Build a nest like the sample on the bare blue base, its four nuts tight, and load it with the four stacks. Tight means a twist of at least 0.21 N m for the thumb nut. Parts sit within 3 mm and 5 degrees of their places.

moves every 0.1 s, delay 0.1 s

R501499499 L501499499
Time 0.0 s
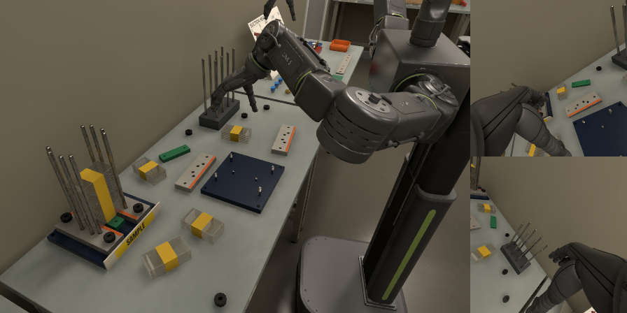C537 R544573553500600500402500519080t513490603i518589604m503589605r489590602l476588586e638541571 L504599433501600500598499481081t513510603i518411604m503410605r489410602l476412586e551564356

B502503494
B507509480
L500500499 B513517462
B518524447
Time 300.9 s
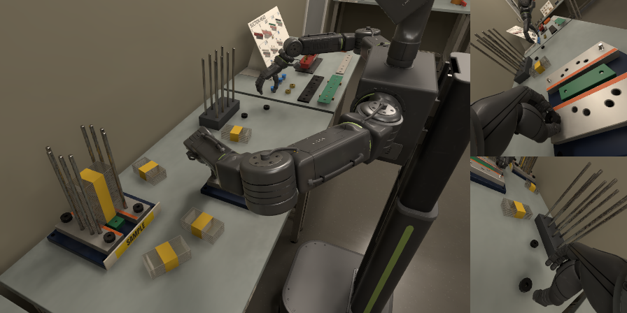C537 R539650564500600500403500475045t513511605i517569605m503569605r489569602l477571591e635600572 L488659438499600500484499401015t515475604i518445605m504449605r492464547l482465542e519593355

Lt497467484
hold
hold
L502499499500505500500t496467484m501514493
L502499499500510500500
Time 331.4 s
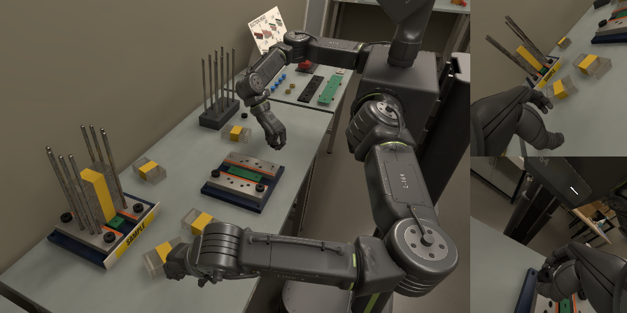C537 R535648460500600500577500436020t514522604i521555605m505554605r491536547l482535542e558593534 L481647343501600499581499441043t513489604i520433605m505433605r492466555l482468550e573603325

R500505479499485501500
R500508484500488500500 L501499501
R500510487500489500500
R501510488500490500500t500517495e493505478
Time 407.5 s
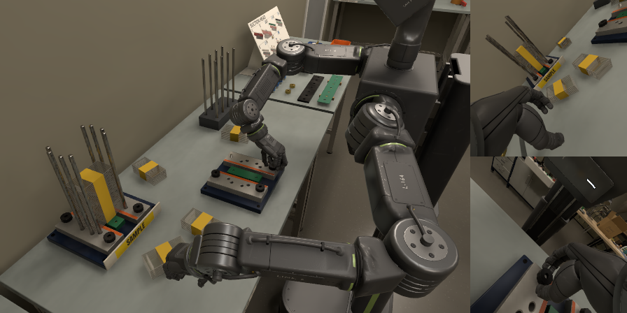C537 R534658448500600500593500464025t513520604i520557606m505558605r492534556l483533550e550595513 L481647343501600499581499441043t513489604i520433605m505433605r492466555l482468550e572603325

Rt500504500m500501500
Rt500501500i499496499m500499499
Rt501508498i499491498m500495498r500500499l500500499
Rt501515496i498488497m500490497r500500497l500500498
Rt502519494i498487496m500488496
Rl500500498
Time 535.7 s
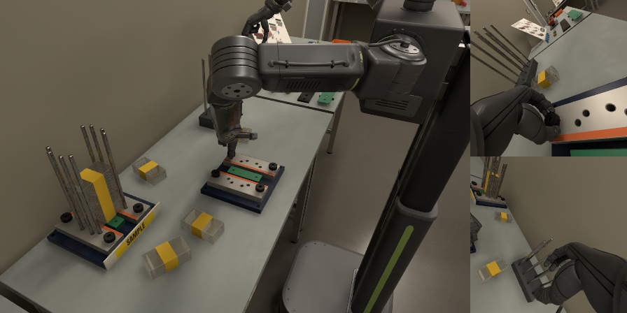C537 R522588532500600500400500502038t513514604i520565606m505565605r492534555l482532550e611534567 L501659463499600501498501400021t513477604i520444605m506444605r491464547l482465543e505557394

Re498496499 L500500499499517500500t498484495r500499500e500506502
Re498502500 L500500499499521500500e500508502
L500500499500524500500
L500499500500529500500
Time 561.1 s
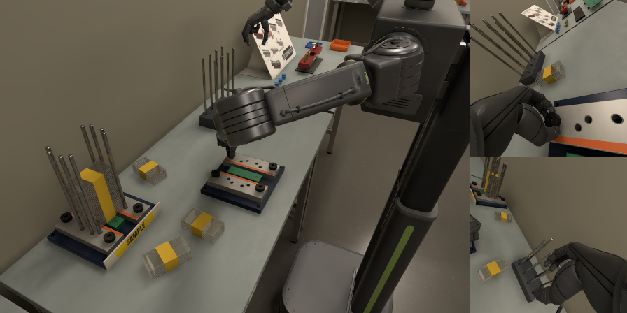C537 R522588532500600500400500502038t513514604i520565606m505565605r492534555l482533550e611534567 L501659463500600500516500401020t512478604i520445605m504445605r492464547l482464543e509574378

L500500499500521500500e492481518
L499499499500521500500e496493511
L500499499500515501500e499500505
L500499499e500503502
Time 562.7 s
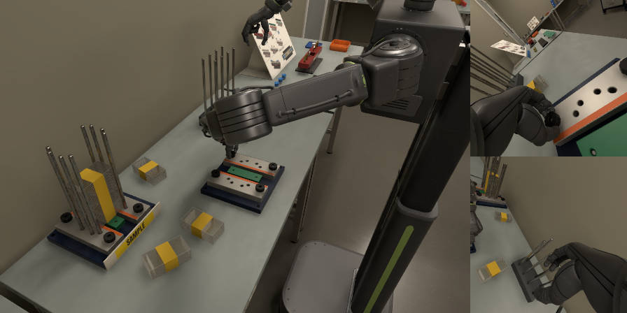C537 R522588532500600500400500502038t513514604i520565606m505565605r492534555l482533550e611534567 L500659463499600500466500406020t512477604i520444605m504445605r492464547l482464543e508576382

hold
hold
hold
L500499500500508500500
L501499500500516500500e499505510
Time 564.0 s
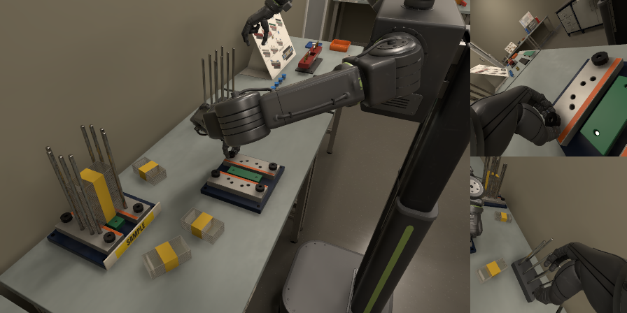C537 R522589532500600500400500502038t513514604i520565606m505565605r492534555l482533550e611534567 L500659463500600500437500422020t513478604i520445605m504445605r492464547l482464543e508580387

Lt499488497m501505498
L500499499500501500500
L500499499500508500500t500486496i499509498m500507498
L501499499500515500500
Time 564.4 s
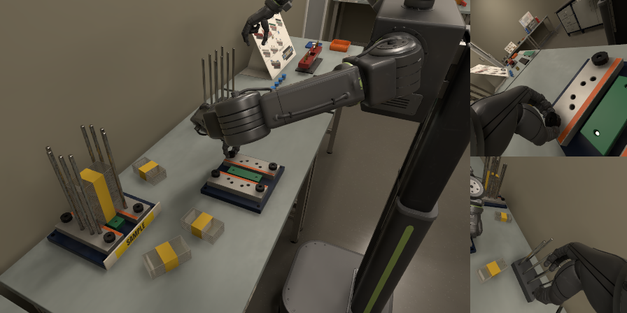C537 R522588532500600500400500502038t513514604i520565606m505565605r492534555l482533550e611534567 L500659463499600500437500422018t512477604i519446605m506446605r492463547l482464543e508580387

L501499499500521500500
L501499499500521500500t501485495i499510497m500508497
L501499499500516500500t501488497i499508498m500507498
Lt501486496i498509497m500508497
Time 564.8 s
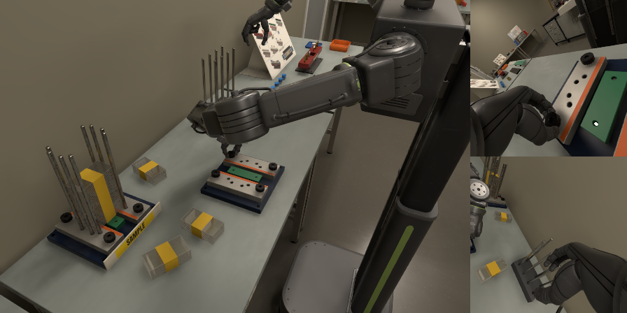C537 R522589532500600500400500502038t513514604i520565606m505565605r492534555l482533550e611534567 L500659463500600501423500437018t511476604i520446605m506446605r492463547l482464543e508581391

Lt501488497i498508498m499507498
Lm499506498
hold
hold
hold
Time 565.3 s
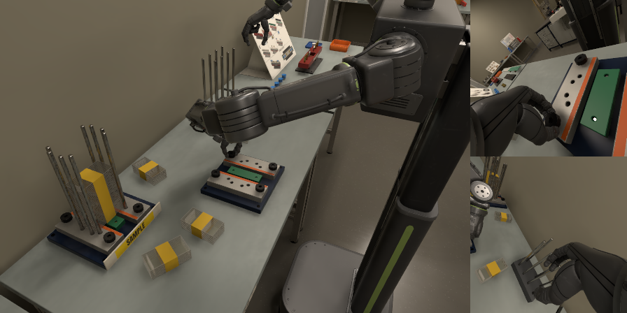C537 R522588532500600500400500502038t513514604i520565606m505565605r492534555l482533550e611534567 L500659463500600500418500442018t511477604i519446605m505446606r492463547l482464543e508582393

hold
hold
hold
Lt503487496
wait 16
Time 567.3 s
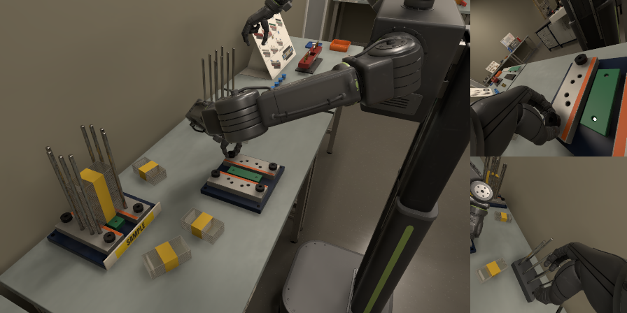C537 R522588532500600500400500502038t513514604i520565606m505565605r492534555l482533550e611534567 L500659463500600500418500442018t512476604i519446606m505446606r492463547l482464543e508582393

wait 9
Lt503488497i499508497m500507497
hold
hold
hold
hold
hold
Lt503486496
Lt503484495i499509497m499508496
Lt503487497i499508498m499507498
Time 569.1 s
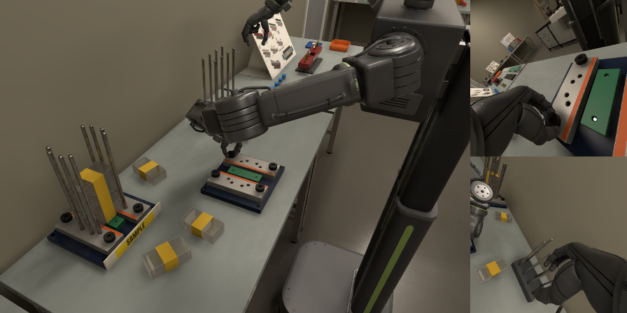C537 R522589532500600500400500502038t513514604i520565606m505565605r492534555l482533550e611534567 L500659464500600500418500442018t512477604i519446605m506446605r492463547l482464543e508582393

hold
hold
hold
hold
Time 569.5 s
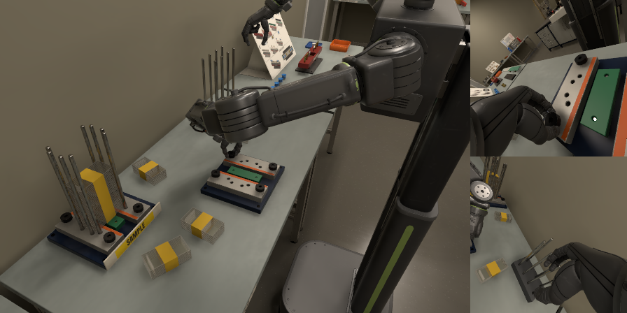C537 R522588532500600500400500502038t513514604i520565606m505565605r492534555l482533550e611534567 L500659464500600500418500442018t512477604i520446605m505447606r492463547l482464543e508582393

L500500499500507500500
L500500499500515500500
L501500499500521500500e498500522
L501500499500522500500t502486496i499510497m500507497
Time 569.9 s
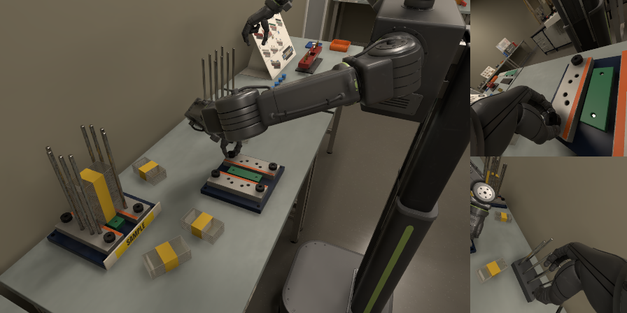C537 R522588532500600500400500502038t513514604i520565606m505565605r492534555l482533550e611534567 L500659464500600501413500451018t514476604i519446606m505447606r492463547l482464543e508582394

L501500499500516500500t501488496i499509497m500506497
Lt500488496
hold
hold
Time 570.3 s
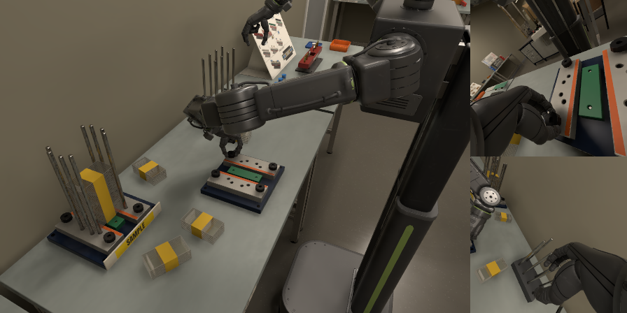C537 R522589532500600500400500502038t513514604i520565606m505565605r492534555l482533550e611534567 L500659464500600501406500467017t514477604i520446605m504447605r492463547l482464543e507582400

Li499508498
Lt500486496i499508497
Lt500484495i499509497m501507497
L500499499500501500500t500487497i499508498m501505498
L500499499500508500500
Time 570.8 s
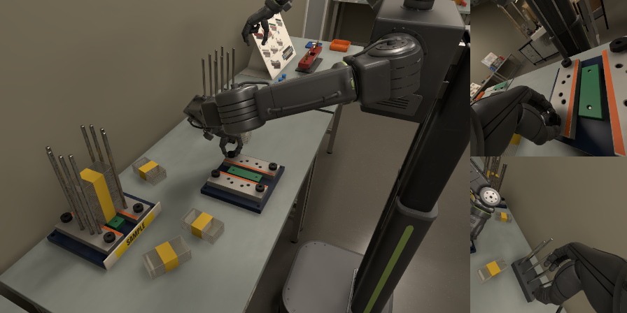C537 R522588532500600500400500502038t513514604i520565606m505565605r492534555l482533550e611534567 L500659464500600501406500467017t513477604i520446605m505447605r492463547l482464543e507582400

L500499499500515500500e500497517
L501499499500521501500m500507497e499494524
L501499499500522501500e499492525
L500499499500516500500e500494519
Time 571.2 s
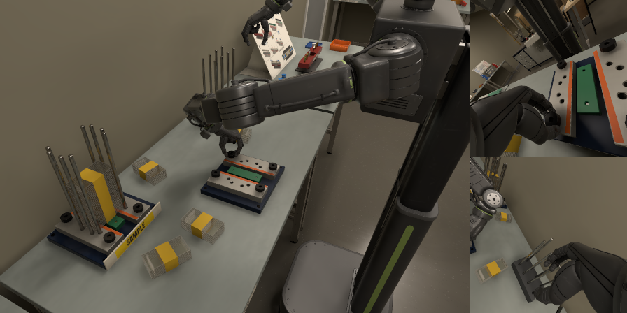C537 R522588532500600500400500502038t513514604i520565606m505565605r492534555l482533550e611534567 L500659464500600501402500480018t513476604i520446606m505446605r492463547l482464543e507581404

hold
Lt499487496i499509497
Lt499485495i499510496m499508497
Lt499483494i498511496m499509496
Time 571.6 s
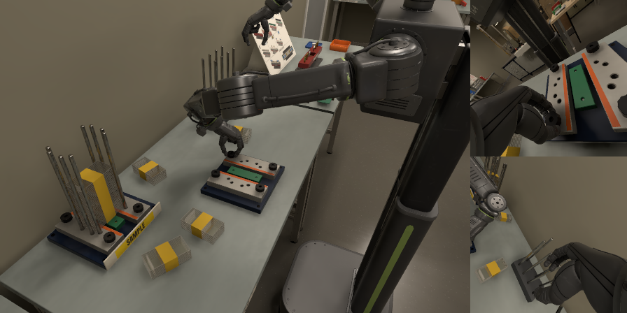C537 R522589533500600500400500502038t513514604i520565606m505565605r492534555l482533550e611534567 L500659464500600501400500494018t513476604i520446606m506446605r492463547l482464543e507579408

Lt500482494m499510496
L501499499
Lt500487496i499509497m500507497
Lt500496499i500503499m500502499
Lt500501500i500499500m500499500
Lt500501500i500499500m500498500
Lt500502500i500498500m500498500
Lt500502500i500498500m500498500
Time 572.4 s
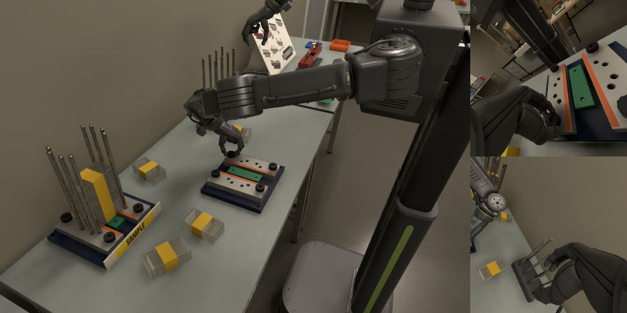C537 R522589532500600500400500502038t513514604i520565606m505565605r492534555l482533550e611534567 L500659464500600500400500494022t513478604i520444605m504444606r492463547l482464543e507579408

Lt500506500i500495500m500493500r500501501l500501501
Lt500508500i500493500m500491500r500501504l500501503
Lt500506500i500494500m501493500r500501504l500501504
Lr500501505l500501504
Lr500501504l500501503
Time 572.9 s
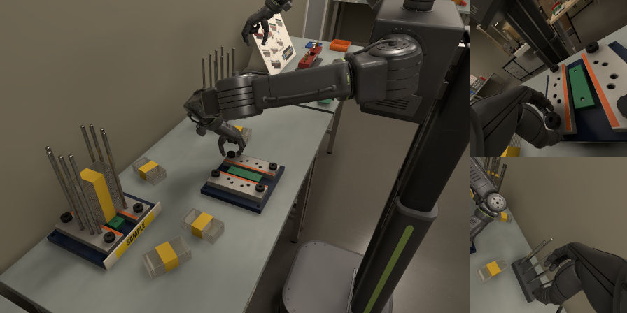C537 R522588532500600500400500502038t513514604i520565606m505565605r492534555l482533550e611534567 L500659464500600500400500494036t513485604i520437605m505436606r492465550l482465545e507579408

Lr500501504l500501503
hold
hold
L501499499500499501500e500497502
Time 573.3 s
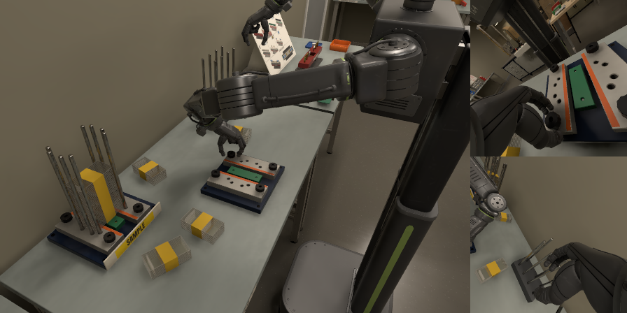C537 R522588532500600500400500502038t513514604i520565606m505565605r492534555l482533550e611534567 L500659464500600500400500494038t513486604i520436605m505435606r492466555l482467549e507579408

L501499499500492500500e499497497
L501499499500484500500e499497489
L501500499500473500500e498499479
L500500498500466500500e498498472
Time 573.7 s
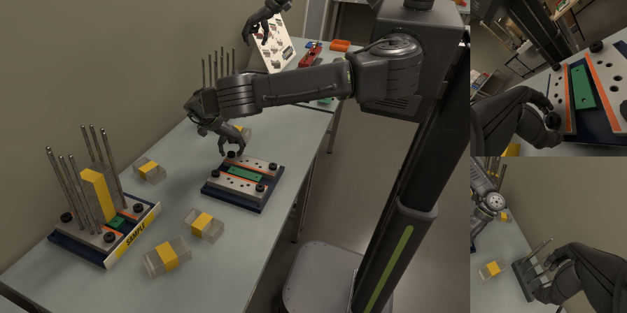C537 R522589532500600500400500502038t513514604i520565606m505565605r492534555l482533550e611534567 L500659464500600500401500486038t513486604i520436605m505435606r492466555l482467550e506578407

L500499499501461500500e499497468
L501498499501461500500e500495467
L501498499501465500500e501495472
L501499499501472500500
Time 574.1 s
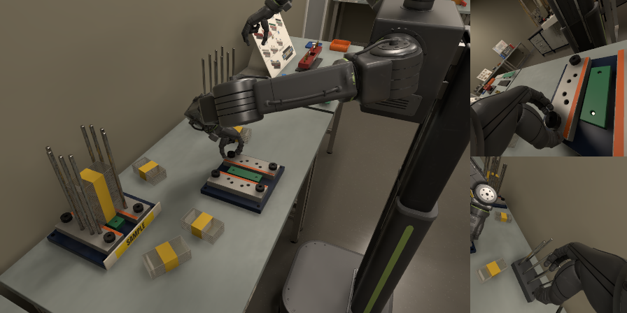C537 R522588532500600500400500502038t513514604i520565606m505565605r492534555l482533550e611534567 L500659464499600500415500447038t513486604i520436605m505435606r492466555l482467550e506577397

L501499499501482500500
hold
hold
hold
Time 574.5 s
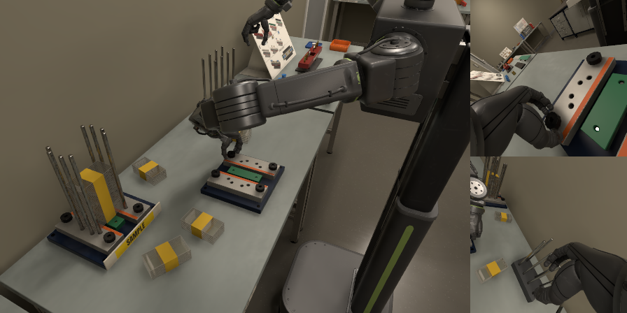C537 R522588532500600500400500502038t513514604i520565606m505565605r492534555l482533550e611534567 L500659464499600501432500427038t513486604i520436605m505435606r492466555l482467550e506575390

hold
Le501505500
Le503514496
Le506522492
Le509527491
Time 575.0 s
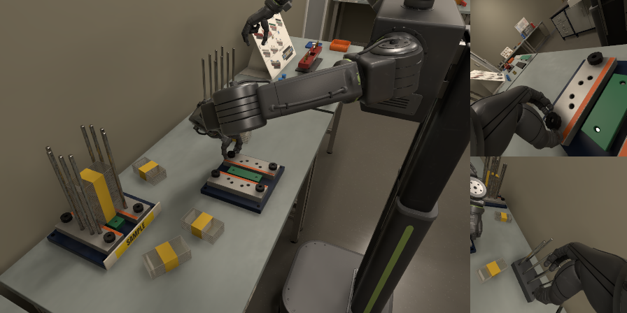C537 R522588532500600500400500502038t513514604i520565606m505565605r492534555l482533550e611534567 L500659464499600501432500427038t513486604i520436605m505435606r492466555l482467550e507577389

Le510529492
Le511529493
Le509524495
hold
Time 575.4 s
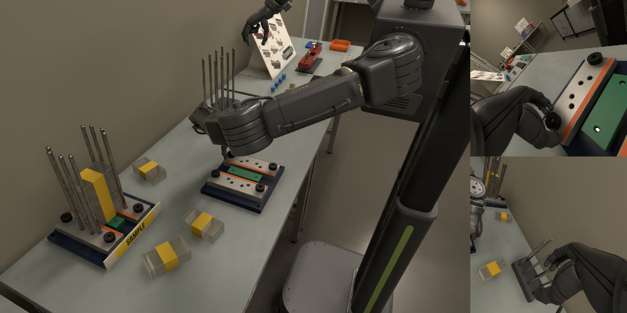C537 R522589532500600500400500502038t513514604i520565606m505565605r492534555l482533550e611534567 L500659464500600501432500427038t513486604i520436605m505435606r492466555l482467550e510586386

hold
hold
hold
L501499499500492500500
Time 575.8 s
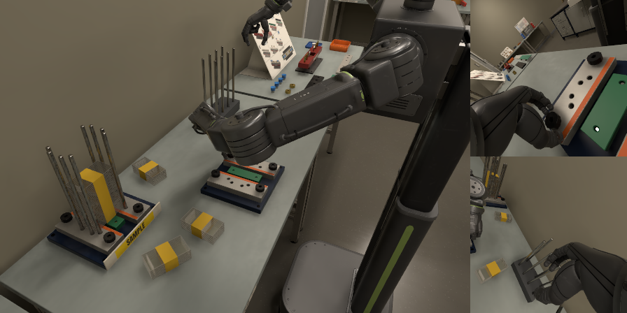C537 R522588532500600500400500502038t513514604i520565606m505565605r492534555l482533550e611534567 L500659463499600501432500427038t513486604i520436605m505435606r492466555l482467550e512589385

L501499499500482500500
L501500499500469500500
L501500499500459500500
L501500499500453500500
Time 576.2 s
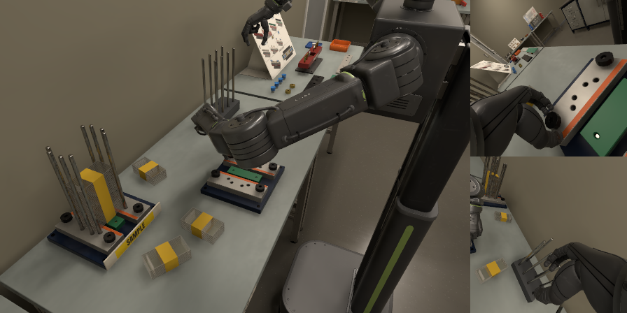C537 R522589532500600500400500502038t513514604i520565606m505565605r492534555l482533550e611534567 L500659463499600500446500416038t513486604i520436605m505435606r492466555l482467550e512589381

L501499499500451500500
L501498500501451500500
L502498500501451500500
L502499501501451500500
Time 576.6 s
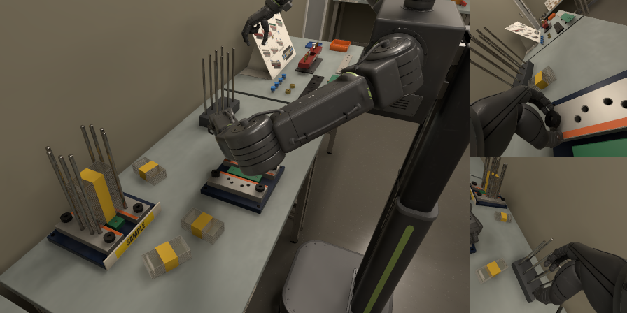C537 R522588532500600500400500502038t513514604i520565606m505565605r492534555l482533550e611534567 L500659463499600498500498400038t513486604i520436605m505435606r492466555l482467550e514587373

L501499500501450501500
L500499500501449502500
L500499500501450502500
L500499500501458501500
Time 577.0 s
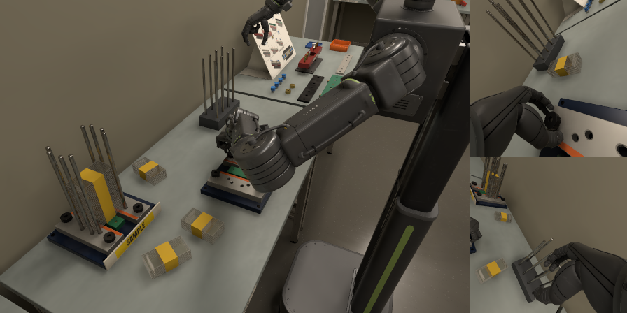C537 R522588532500600500400500502038t513514604i520565606m505565605r492534555l482533550e611534567 L501659463500600499555499416038t513486604i520436605m505435606r492466555l482467550e519595371

L500499499500467501500
L500500499499480501500
hold
hold
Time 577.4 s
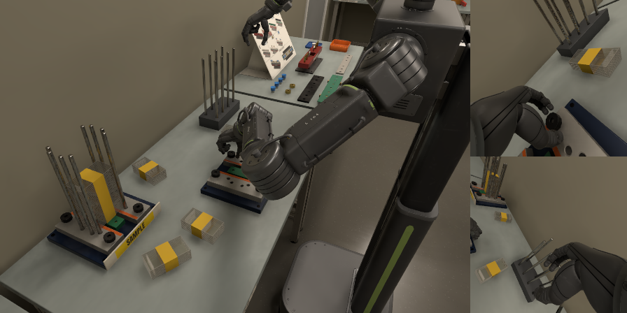C537 R522589532500600500400500502038t513514604i520565606m505565605r492534555l482533550e611534567 L501659463500600500585500447038t513486604i520436605m505435606r492466555l482467550e523603375

L501500499500499500500
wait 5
L502499500
hold
hold
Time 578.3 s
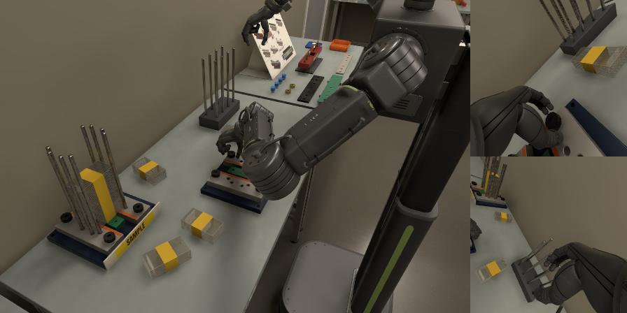C537 R522588532500600500400500502038t513514604i520565606m505565605r492534555l482533550e611534567 L501659463500600499586500449038t513486604i520436605m505435606r492466555l482467550e523604376

L501500499
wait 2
Lt500495500i500505500m500506500
hold
Li500505500m500506500
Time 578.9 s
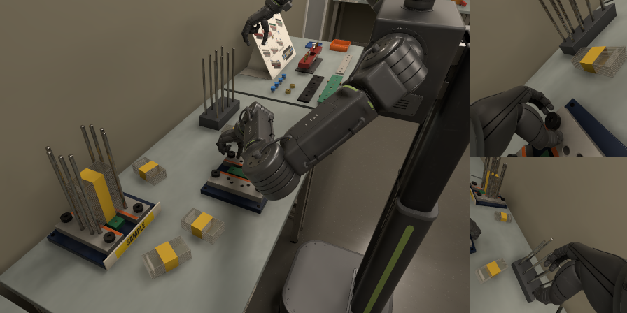C537 R522588532500600500400500502038t513514604i520565606m505565605r492534555l482533550e611534567 L501659463500600499586500449036t513485604i520437605m505436606r492466555l482467550e523604376

Lt500496500i500505500m500506500
Li500505500m500506500
Lt499497500i500505500m500506499
Lt499500500i500502500m500502499
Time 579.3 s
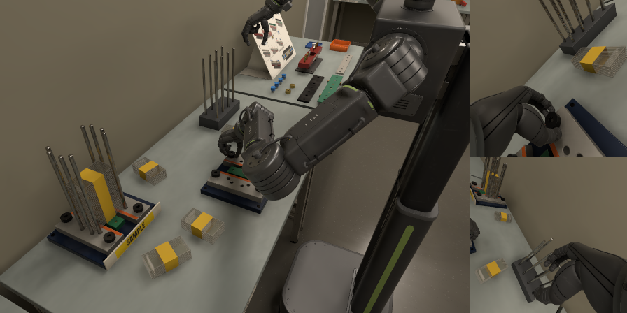C537 R522588532500600500400500502038t513514604i520565606m505565605r492534555l482533550e611534567 L501659463500600499586500449024t513480604i520443606m506443606r492466555l482467550e523604376

Lt500492499i499504499m500505498
Lt501484496i499507498m499508497r500500498l500500498
Lt502479493i498510496m499511495
Lr500500498l501500498
Lt502479493i498512496m500513495r500500498l501499498
Lt501480494r500500498
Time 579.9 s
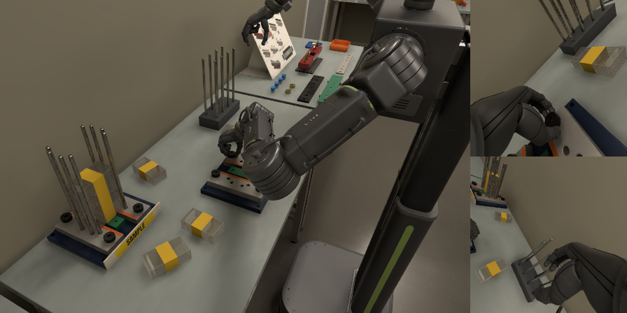C537 R522588532500600500400500502038t513514604i520565606m505565605r492534555l482533550e611534567 L501659463500600499586500449021t513478604i520445605m505445605r492466553l483466547e523604376

Li499511497r500500498l500500498
hold
Lt500485496i499508498m499509497r500500498l500500498
L501499499500504500500r500500498
L501499499500512500500l500500498
L501499499500519500500r500499498l500499499e494486492
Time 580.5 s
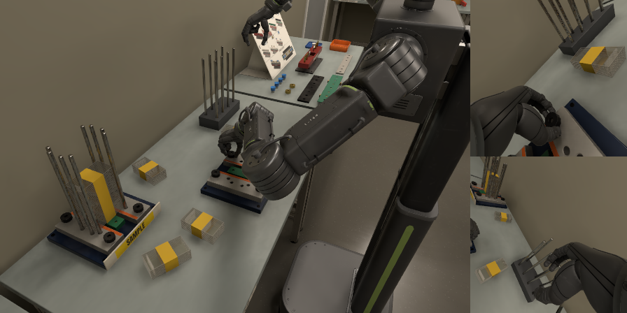C537 R522589532500600500400500502038t513514604i520565606m505565605r492534555l482533550e611534567 L501659463500600499585500447021t513479604i520445605m505445606r492466549l482466544e523604376

L501498499500522500500t500484496l500499499
L501498499500519500500t500482494i499510497m500510496
Lt500480494i499511497m500511496r500499499
Lt500479493i499512496
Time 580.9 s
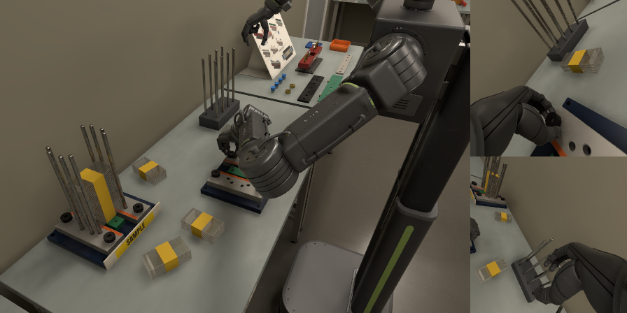C537 R521589532500600500400500502038t513514604i520565606m505565605r492534555l482533550e611534567 L501659463499600499570500429021t514479604i520445605m505446606r492465548l482465543e521600373

Lt499479493
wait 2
Lt499489498i499506499m500505498
Lt500501500i499500500m500501500
Li500499500m500499500
Lt500501500i500498500m500498500
Lt500501500i500498500
Lt500502500i500497500m500498500
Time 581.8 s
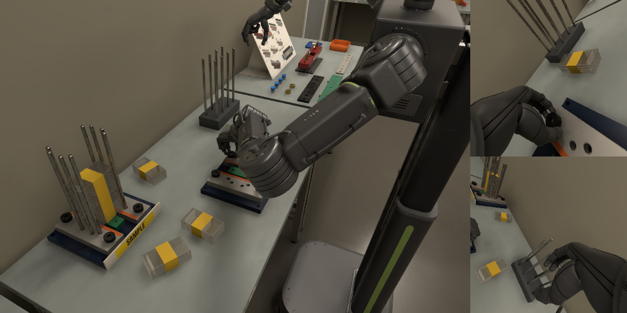C537 R522588532500600500400500502038t513514604i520565606m505565605r492534555l482533550e611534567 L501659463499600499569500428025t515481605i521443606m505444606r492464547l482465543e521599372

Lt499507500i500492500m500489499r500500501l500501501
Lm500490499r500502505l500502505
Lt498504500i499495500m500493499
Lr500501503l500501502
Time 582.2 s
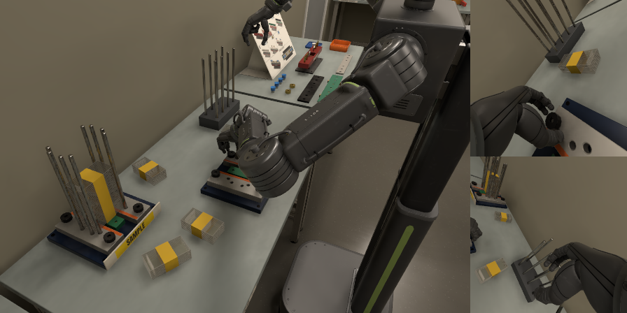C537 R522589532500600500400500502038t513514604i520565606m505565605r492534555l482533550e611534567 L501659463499600499569500428039t514487605i521435606m505434605r492466550l482467546e521599372

Lr500500502l500500501
Lr500500502l500500501
Lr500500503l500500503
Lm501501500
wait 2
L501500499500496500500
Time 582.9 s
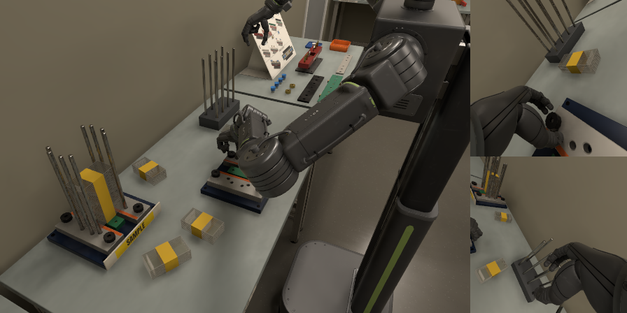C537 R522588532500600500400500502038t513514604i520565606m505565605r492534555l482533550e611534567 L501659463499600499569500428040t513487605i520435606m505434605r492466555l482467550e521599372

L501501498500492500500
L501501499500492500500
hold
hold
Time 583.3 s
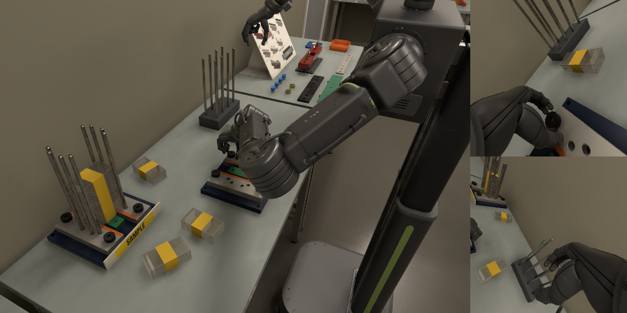C537 R522588532500600500400500502038t513514604i520565606m505565605r492534555l482533550e611534567 L501659463500600499574500432040t513487605i520435606m506435605r492466555l482467550e521600373

hold
hold
L501499499
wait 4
Lt500495500i500506500m500505500
hold
Lt500495500i500506500m500505500
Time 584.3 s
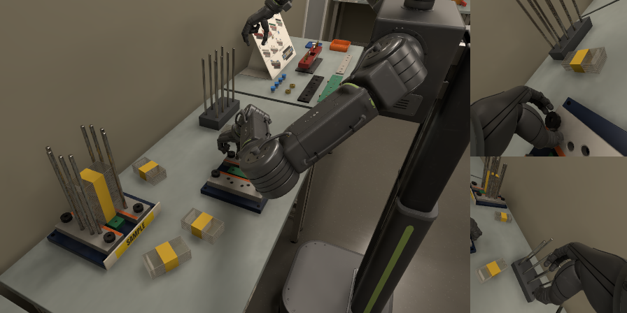C537 R522588532500600500400500502038t513514604i520565606m505565605r492534555l482533550e611534567 L501659463500600499575500433038t513486605i520436606m506436605r492466555l482467550e521600373

Lt500495500i500507500m500505500
Lt500496500i500507500m500505500
Lt500495500i500507500m500505500
Lt500495500i500501499m500505500
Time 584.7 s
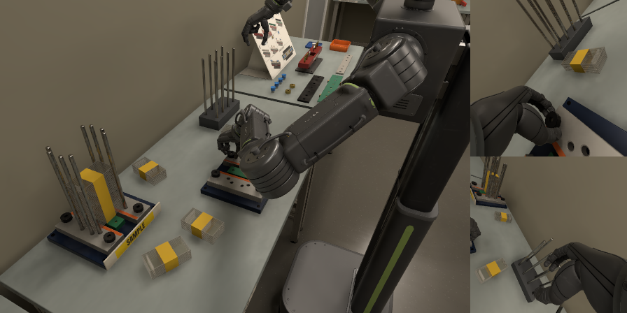C537 R522588532500600500400500502038t513514604i520565606m505565605r492534555l482533550e611534567 L501659463500600499575500433025t513480605i520443606m506443605r492466555l482467550e521600373

Lt500494498i499507498m500503499
Lt502481494i498513496m499508497r500500498l500500498
Lt503469487i497520493m499514493l501500498
Lt504466485i497521492m499516492r500500497
Li496522492l501500498
Lt505467485i496521492m499516493r500500498
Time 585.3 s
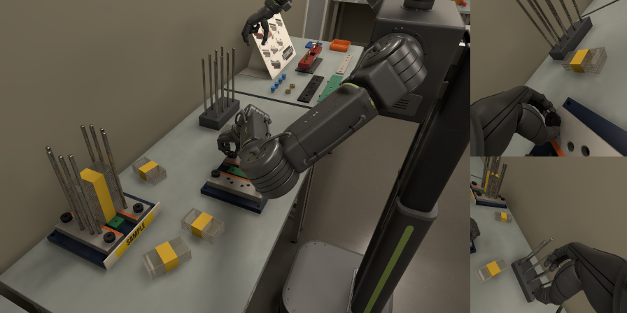C537 R522589532500600500400500502038t513514604i520565606m505565605r492534555l482533550e611534567 L501659463500600499574500433019t512477604i521445606m505445605r492466553l483467548e521600373

Lr500500498l500500498
Lr500500498l500500498
hold
L501499499500503500500r500500498l500500498
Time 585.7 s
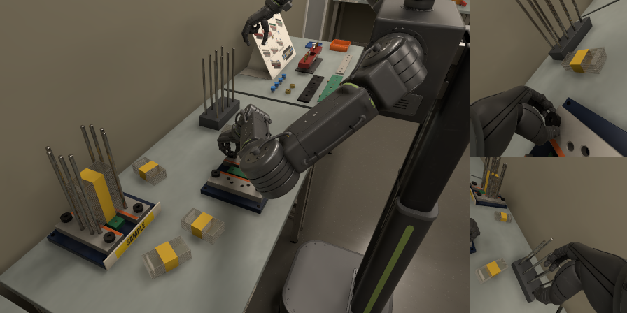C537 R522588532500600500400500502038t513514604i520565606m505565605r492534555l482533550e611534567 L501659463500600499574500433019t512477604i521446606m504445605r492466550l483467546e521600373

L500499499500509500500
L500500499500515500500
L500500499500518500500r500499499l500499499
L501500499500519500500
